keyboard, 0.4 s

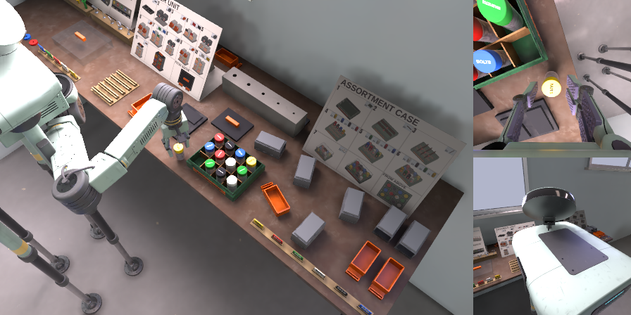R -202 1075 765, -1 100 0, -90 -1 -44, 52. Base. Camera 1143, 0 83 56, 100 0 0

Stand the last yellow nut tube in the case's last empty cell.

> f6 w1 x26
